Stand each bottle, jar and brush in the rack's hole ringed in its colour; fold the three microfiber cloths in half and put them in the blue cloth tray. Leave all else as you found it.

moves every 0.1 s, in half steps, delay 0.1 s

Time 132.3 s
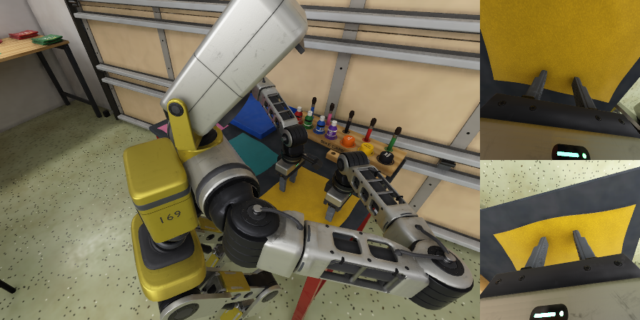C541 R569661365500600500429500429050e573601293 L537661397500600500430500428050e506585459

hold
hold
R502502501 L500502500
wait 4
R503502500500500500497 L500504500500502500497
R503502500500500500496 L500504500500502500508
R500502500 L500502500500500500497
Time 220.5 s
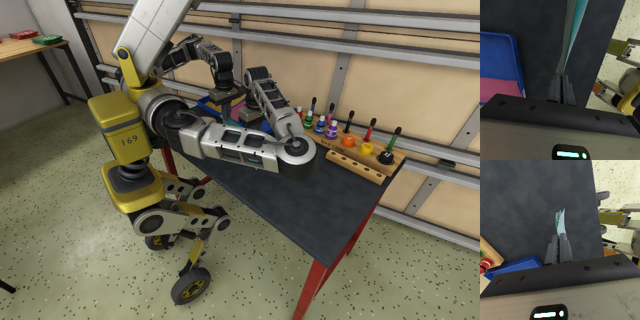C541 R509623416500600500419500441002e527585348 L483623453500600501420501440002e451575517

B500500486
B500500488
B500500490
B500500493
hold
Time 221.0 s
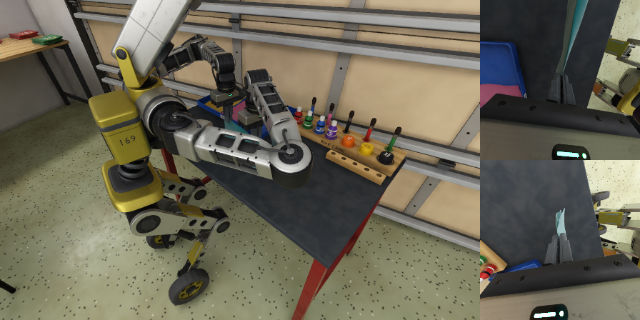C541 R509623412500600500417500445002e523585343 L485623450500600501417501444002e455575515

hold
hold
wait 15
R502500504500504500500e503510505 L505500509500504500500
R504498508500508500500 L512502517500510497500
R504496514503512500500 L520500526498514496500
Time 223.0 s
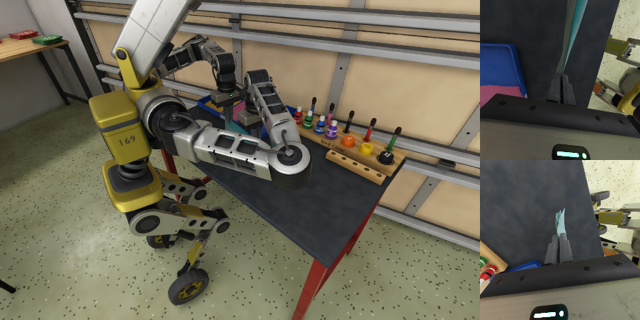C541 R509624412500600500415500447002e523586344 L485624450501600500416501446002e455576516

R505496519503516500500 L526498534499516494500
R507498526503522500500 L534498543501520493500
R508498532503524500500 L541498551501524493500
R505498538506528499500 L546496555500528490500
R506498541506530499500 L549496557502528488500
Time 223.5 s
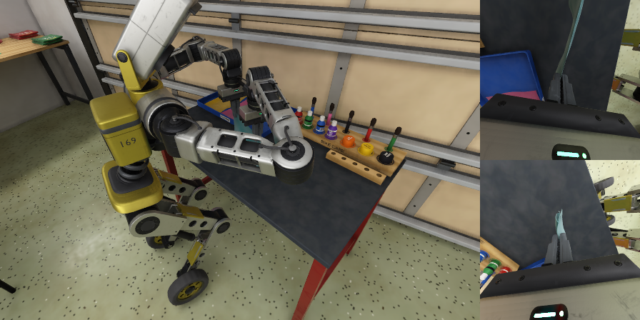C541 R510623418500600503408501461002e526586348 L493623460506600499408505460002e452578520

R507496542504530501500 L553498556502530488500
R508496545504532501500 L557498554503530490500
R508496548506532502500 L557498557503530490500
R508496550507532501500 L556496555504530488500
R507498552506532502500 L556496555504530488500
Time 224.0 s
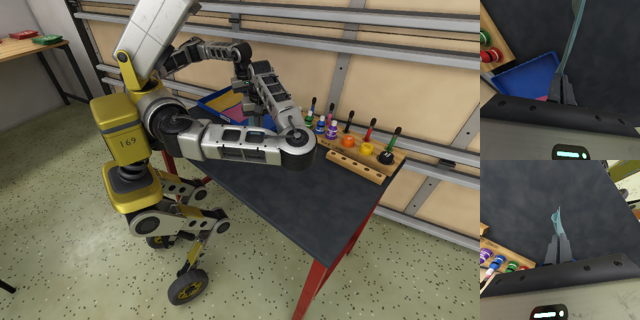C541 R512622430501600507401501489002e529585358 L507622475515599498402514487002e448580525

R507498552506532502500 L555496553504530488500
R507498552506530502500 L556496548506530487500
R508498550506530502500 L555494547506530487500
R512498551506530502500e504490537 L557496544506528487500
R515500551506530502500 L558500542507526485500
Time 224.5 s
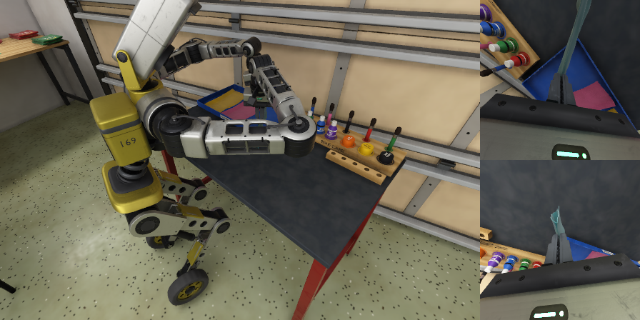C541 R514621444501599512402499518002e531585370 L522621488525597496404525515002e447582526

R519502549507528503500 L561502539507526485500
R521504550507528503500 L562504538507524485500
R522502552507528503500 L563504536509524486500
R523502554507528503500 L562504538510522485500
R524504553507528503500 L562504535508522483500
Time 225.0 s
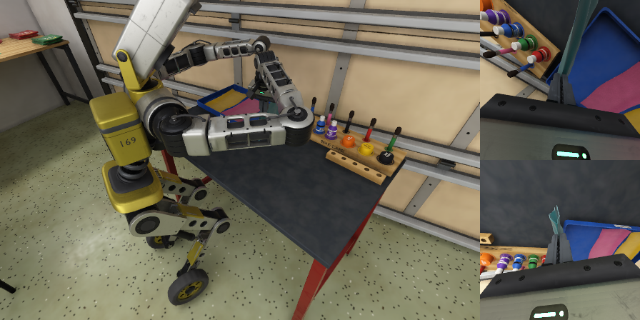C541 R519621458503598518410494543002e532584379 L539622499535593494415535539002e451583522

R522506552507526503500 L560504533510522485500
R521506550506524505500 L556504530510520485500
R519504546506522505500 L550502525509518486500
R516502541506520505500 L542502521509514489500
R515500533506516502500 L533502516508512491500
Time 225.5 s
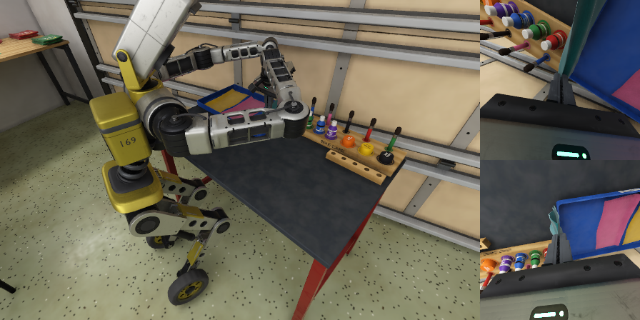C541 R525623472503597523423488563002e531585389 L554623507546589493429541557002e457585514

R512500523503512503500 L524502512506508492500
R507502516502508501500 L517502508505506494500
L509500505
R500500503 L503500503
hold
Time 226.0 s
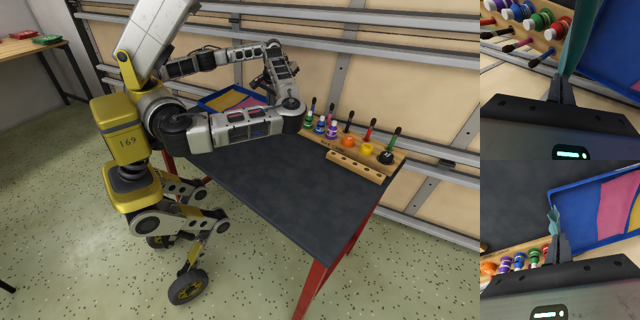C541 R528623478504597525430485570002e530585394 L560623510550586494436542564002e460586510

hold
hold
hold
hold
hold
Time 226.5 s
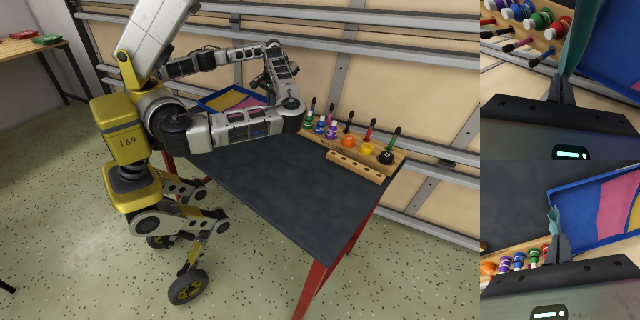C541 R528623478504597525430485570002e530585394 L560623510551586494436542564002e460585510

hold
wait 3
R498508499 L502508501
R498516499 L502516501
R498522499 L502522501
R497522500e501506496 L499520502502500501500
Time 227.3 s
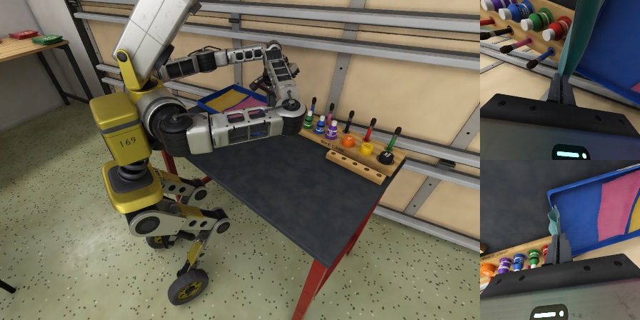C541 R528625478504597525430485570002e530586393 L560625510550586494436542564002e460586510

R495522503e500504500 L493522505
R491522508 L491522508503500503500
R487520513499500502500 L487522513502500504500
R485518516 L483516515502500504500
R482516516 L481516518503500503500
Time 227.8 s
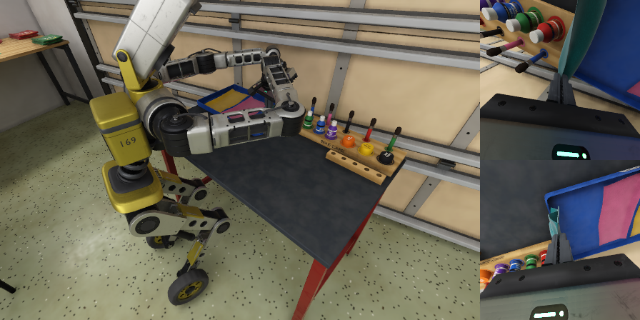C541 R526631480504597525430485570002e530588395 L557631512548587495435540564002e459589512

R481516518 L482518519505500504500
R481518518 L483518517503500505500
R481520518499500502500 L485520519503500505500
R481520518 L485522519503502505500
R481522518 L482522519503502505500
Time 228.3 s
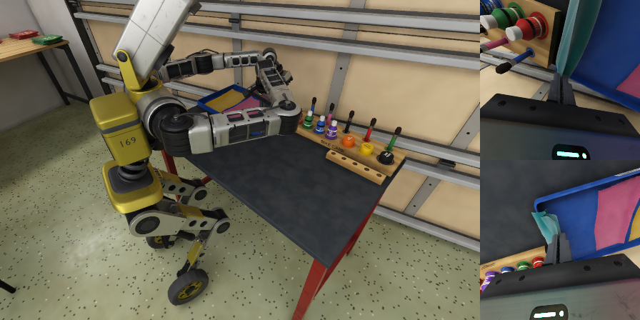C541 R521636485503597524430485570002e529590400 L553636517545590498433535566002e456591516

R481524518 L482522519505500504500
R481524518497500500500 L482524519505500504500
R482524516 L484524520503500505500
R483526517 L484524520503500505500
R484526520 L483526517505500504500
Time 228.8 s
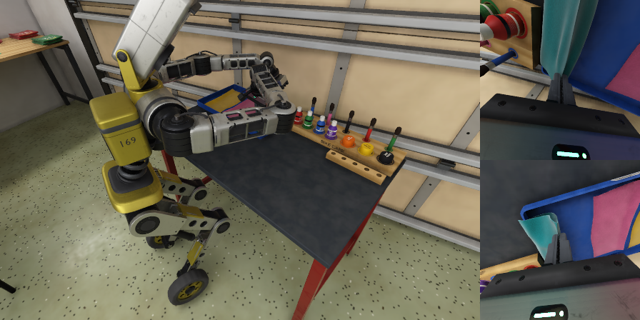C541 R516642490503597523430486570002e526593405 L548642522540592500432530567002e454593519

R484524520 L483526517503500503500
R482524519 L483524517502500504500
R481524518499500502500 L483524517502500504500
R483522517e491504518 L485522519503500503500
R485520516 L486518517503500503500
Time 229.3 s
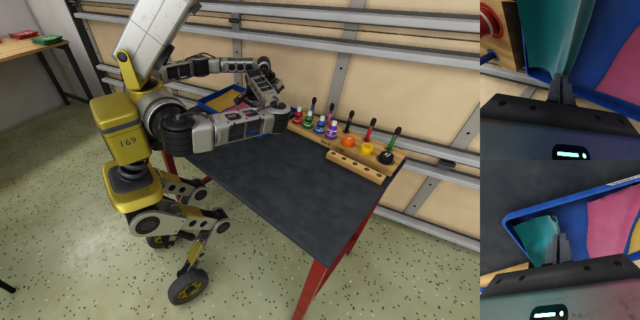C541 R511649495503597522430486570002e524597411 L543649526537593503431525568002e451596522

R484516513 L486514514
R484514513 L486512514502500501500
R487512513 L487514516502500501500
R487512513 L487514513
R486512511 L486514514
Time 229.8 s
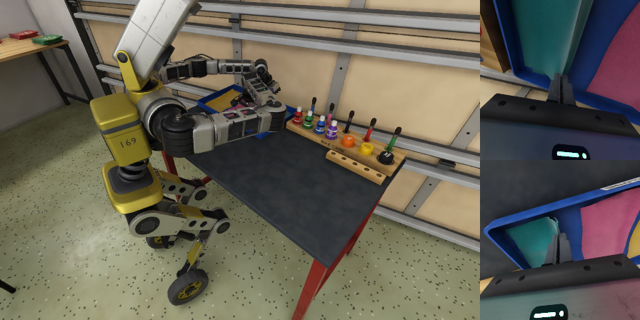C541 R507653498503597522430486570002e521598415 L540653530536593504431523568002e448598525

R486512511 L486512514
R487512513 L488512511
R490510510 L490510510
R493506505 L495508506
L499502502
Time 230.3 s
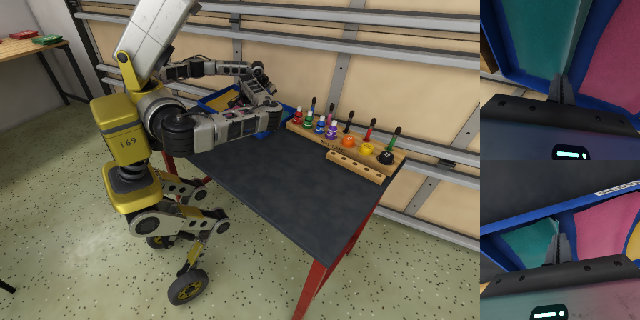C541 R504656501503597522430486570002e519600419 L536656533536593504431523568002e445599527

L500500500
hold
R500500500500500500524 L502500501499500502524
hold
hold
L498500499
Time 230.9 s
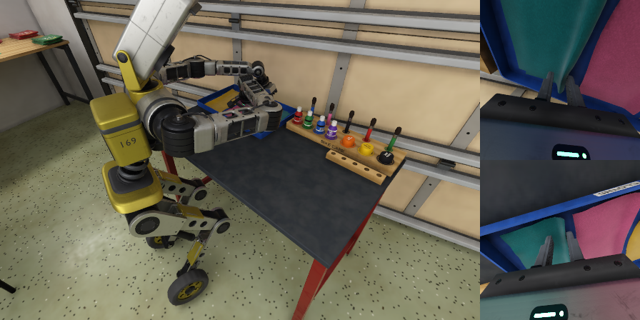C541 R504656502503597523430486570026e519600419 L536656534535594504431523568026e445599527

hold
hold
hold
R497496503 L502500501503500503500
R493492505 L500500503508500506500
R493488505 L500500503509500508500
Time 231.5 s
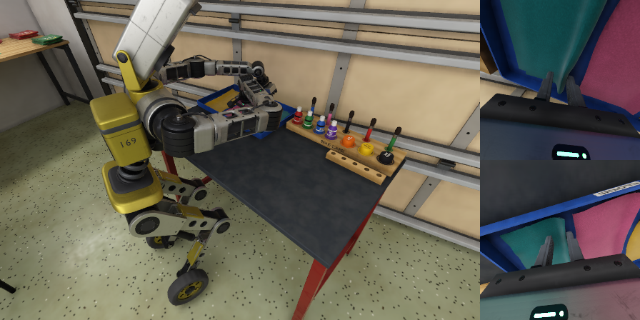C541 R504656502503597523430486570026e518600419 L536656534534594504431522568026e445599527

R493488505 L500500503509500508500
R492488507 L500498503508500509500
R492486504 L497498503508500509500
R494480498 L497500503508500509500
R495478493 L500502503509500508500
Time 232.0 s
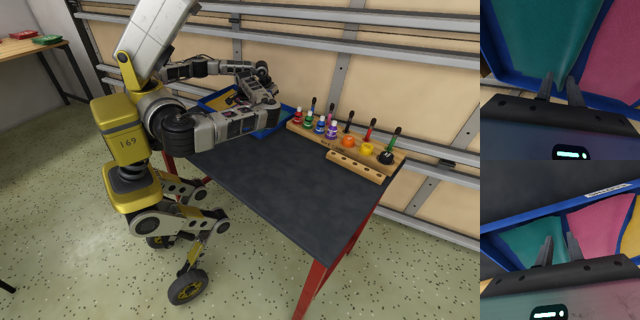C541 R502653503503597523430486570026e518599421 L536656534527596512429511570026e449597523

R496480489 L500500503509500508500
R496480489 L500500503507500508500
R496480489 L499498504507500508500
R496480489 L497500503509500508500
R496480489 L494500508506500505500
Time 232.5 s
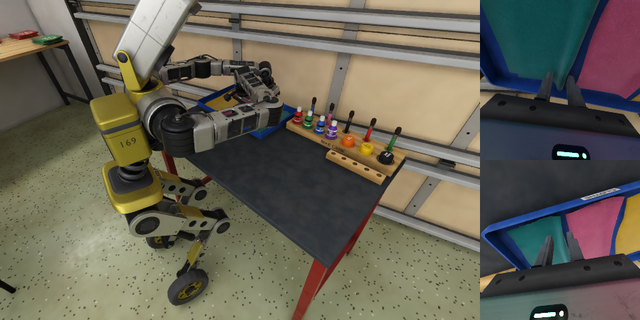C541 R501647501503597523430486570026e519596419 L536656535520596519429501570026e453596519

R496480489e506482492 L490502510
R496480489 L486502514
R496478486 L487504513
R498480483497498500500 L489502514
R499480482 L488500511
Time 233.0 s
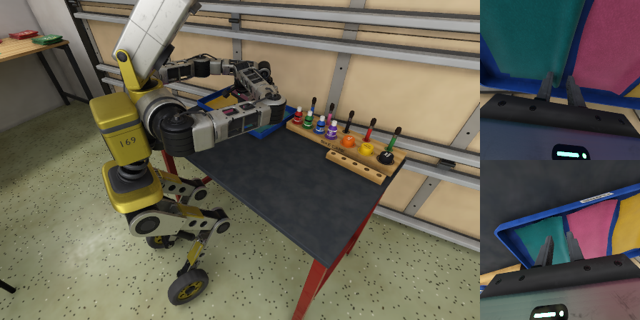C541 R499641497503597522430486570026e521592416 L533656538518596522429497570026e451596521

R500482474496498499500 L487500513
R502484468496498499500 L487500513
R505486468496498499500 L488494511
R506490467494496498500 L488486511
R506490467494496498500 L491476508
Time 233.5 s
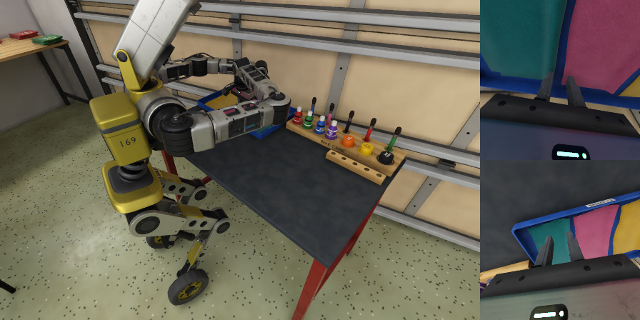C541 R500637490503598519429488569026e523590412 L530656541518596522429497570026e449596524

R509488466494496498500 L491468505
R509486466493498499500 L490462502
R508486465493498499500 L487460500499496502500
R508488465494496498500 L478456495496492502500
R508488465494496498500 L468452489493490502500
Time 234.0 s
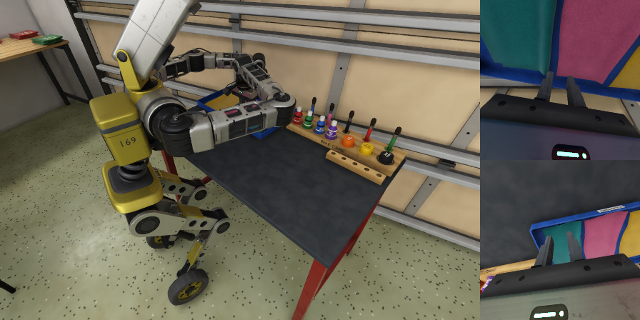C541 R502633481504599514426493567026e526588407 L527647543517596521428497570026e445591528

R506486467493496499500 L459450490490488502500
R506486467493498499500 L458452492489486501500
R508488468494498498500 L459454493490486502500
R505488471494498498500 L464456494490488502500
R503492477496498499500 L472464493493492502500
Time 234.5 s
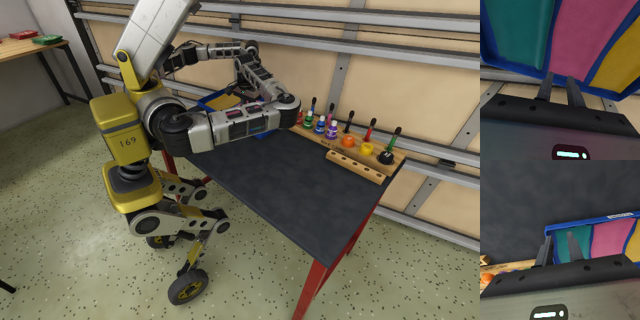C541 R504630472505599509424498565026e528586401 L517634540514598516421502561026e437585534

R503494484497498500500 L478476495496494502500
R503498490 L488488496497496500500
L496496499
R500500500
hold
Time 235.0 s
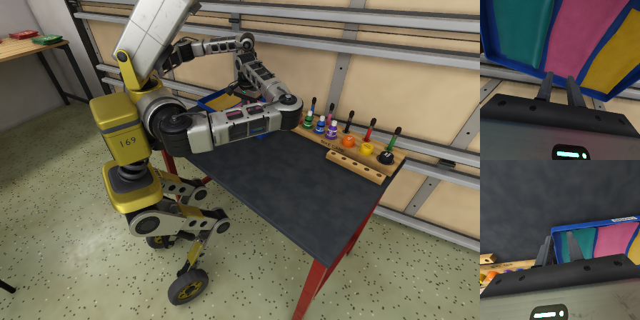C541 R505628468506600507423500564026e529585398 L512629539513598512418504557026e433583536

L503502500500502500474
L511510496
L522518495503504500500
L539530493504506498500
L553538489505508497500
L561546488507510498500
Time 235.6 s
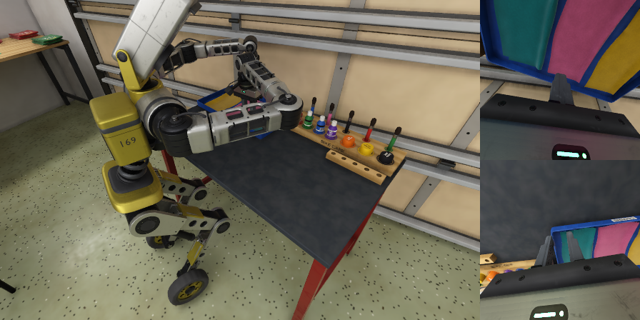C541 R505628468506600507423500564026e529585399 L517632538514598513420503559000e438585533

L566548489508512496500
L567548487508512496500
L566546489507512495500
L557546490505510497500
L546546494505508497500
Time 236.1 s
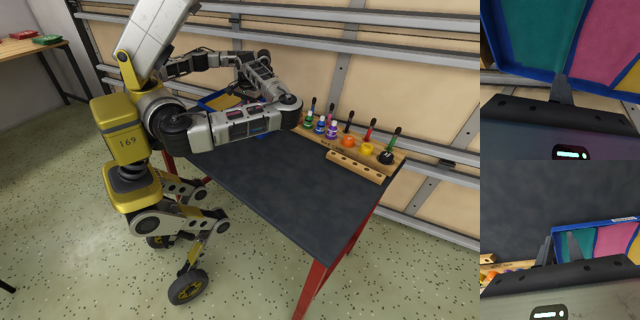C541 R505628468506600507423500564026e529585399 L534645535518597518426501568000e452590521

L528542497
L513538500
L503532503
L496526505
L494518508
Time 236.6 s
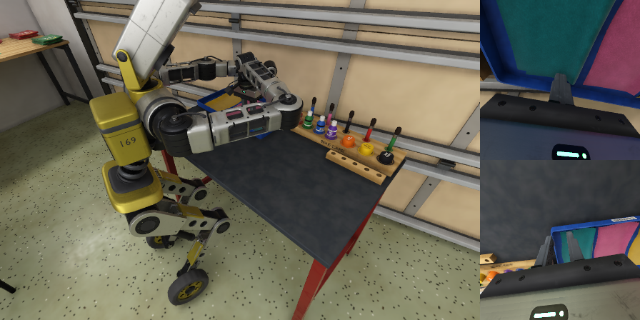C541 R505628468506600507423500564026e529585399 L541656534520596519429501570000e459596511

L492508509
L490502510
L488500511
L490500510
L491500511
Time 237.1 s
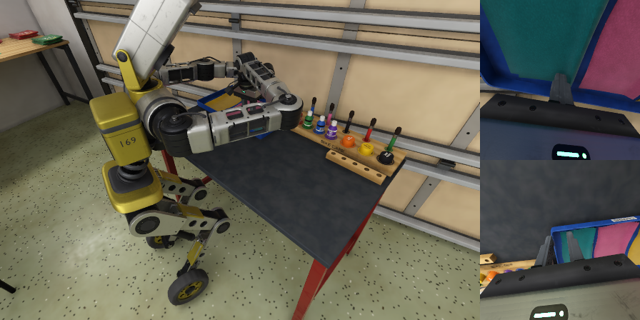C541 R505628468506600507423500564026e529585399 L539658536520596519429501570000e457597515

L491500511
L490500510
L490500510
L490500510
L490500510
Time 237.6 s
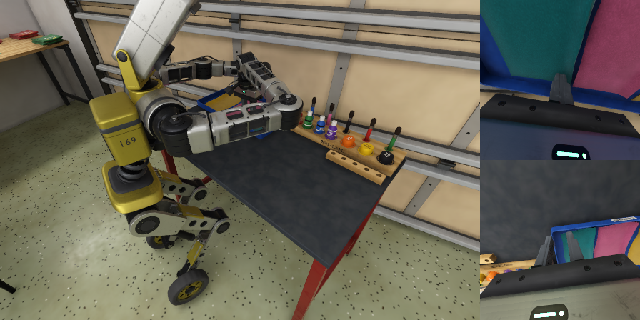C541 R505628468506600507423500564026e529585399 L536658539520596519429501570000e454597518

L490498510
L492492509
L492482507
L492476504
L491472505
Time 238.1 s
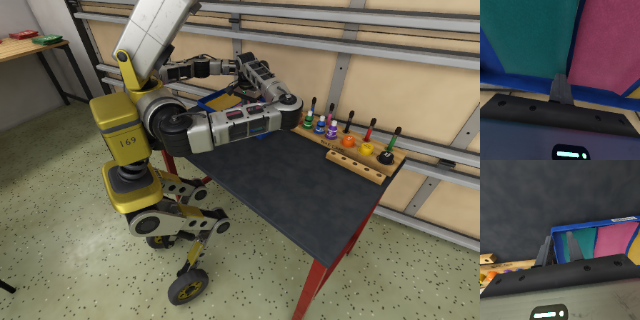C541 R505628468506600507423500564026e529585399 L533656541520596519429501570000e451596522

L486466501499498502500
L476458498497496503500
L463452495496492502500
L454450493493490502500
L451448494492488504500
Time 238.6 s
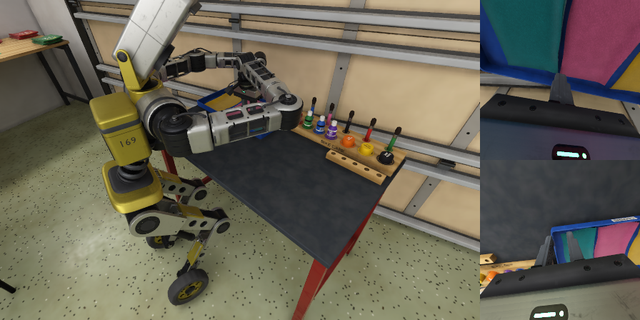C541 R505628468506600507423500564026e529585399 L528646541518597518426501568000e446591527

L451446494492488504500
L453448495492488504500
L457450496493490505500
L467462494495492503500
L478474495496494502500
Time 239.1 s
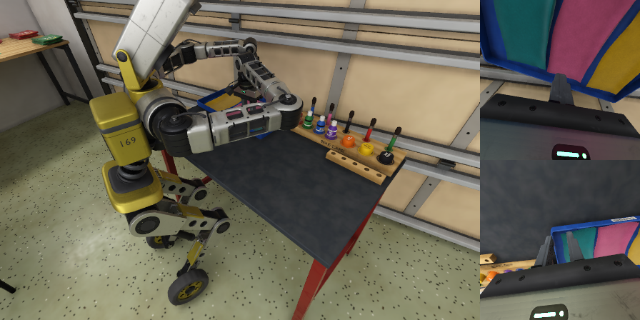C541 R505628468506600507423500564026e529585399 L515632540514598514420503560000e435584535

L488488498
hold
hold
hold
R499498492498498499540e502490491 L487498494499498502540
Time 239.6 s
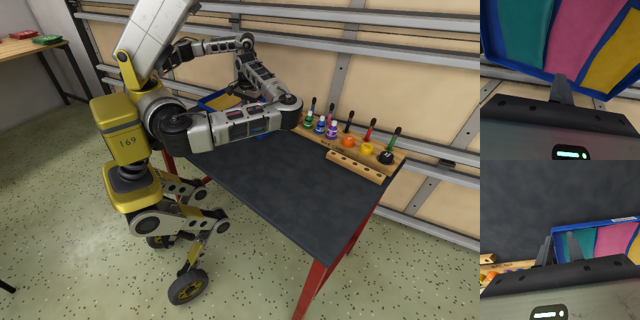C541 R505628468506600507423500564026e529585399 L512629539513598512418503557000e433583536

R500496484498496499540 L472494487499494502540
R499492479500496500540 L453490482496492502540
R497490472499494502540 L438488475496492502540
R497488462497492503532 L424486470495490503540
R498486455497492503500 L420484466493488505537
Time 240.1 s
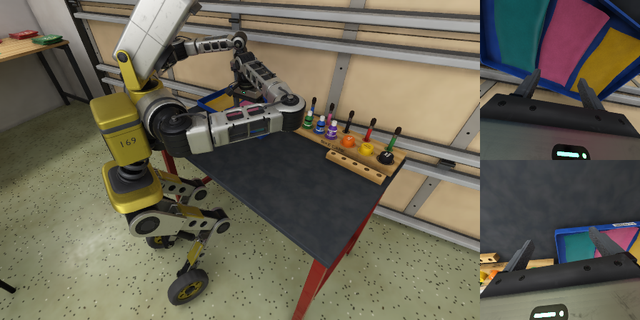C541 R504626461505600506420500560110e530583393 L498626534510599510414504551083e422582541

R498486449496490502500 L418484464493486505500
R494484447496490502500 L415484465495486506500
R494482447496490502500 L414484466495486506500
R497482446496488502500 L416486468493488505500
R497482446496488502500 L416486468493488505500
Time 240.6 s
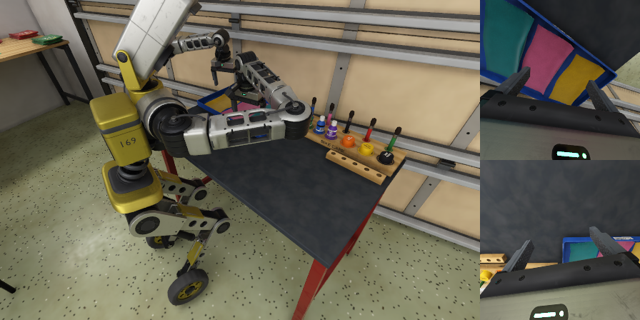C541 R504622449503600503415501553110e531583384 L478622525506600507409502541110e410582544

R497482446497490503500 L415484465493486505500
R498482449497490503500e496480451 L417482466493486505500
R498484455496490502500e494470454 L419482470493488505500
R497486462497492500500 L425484472495488503500
R498490470499494502500 L435488473495490503500
